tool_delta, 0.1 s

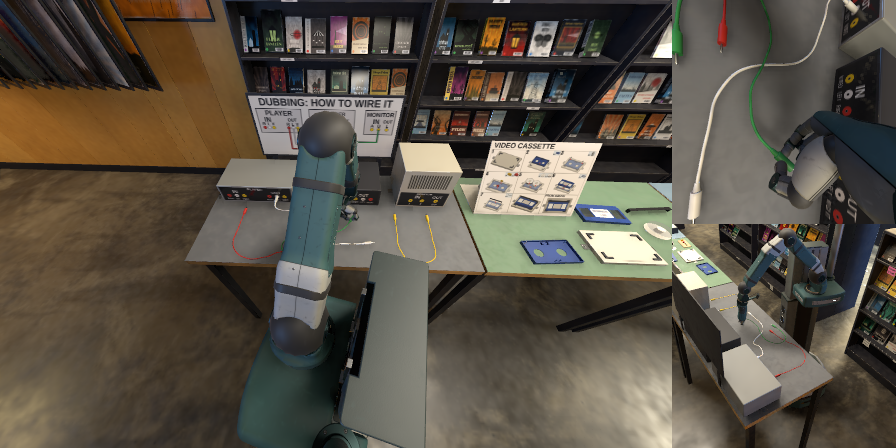R 69 715 588, 53 82 -21, -64 55 53, 2, tips 17 34 106, 19 56 108, 6 45 63. Base. Head -75 52. Camera 750, 0 78 62, 100 0 0

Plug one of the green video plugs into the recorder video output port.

R487502501501495486498t501505498i500496498m500500500 E501500
